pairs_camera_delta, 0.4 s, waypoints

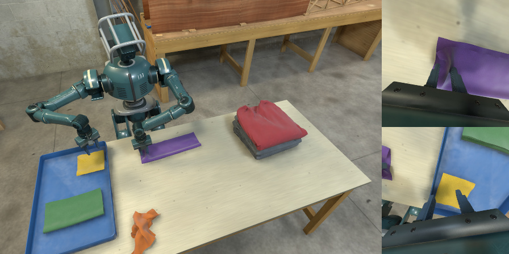R -536 125 1261, 0 71 70, -66 53 -54, 50. L -288 158 1431, 2 71 71, 93 -28 25, 27. Base. Camera 1938, 0 -71 -70

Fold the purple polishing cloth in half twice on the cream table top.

R: position x=+1 y=+0 z=+0 | L: position x=-7 y=+1 z=-3 rotation rx=+0.0 ry=+0.2 rz=+0.0 grip=+13 | base forward=+0 left=+0 turn_left=+0.0
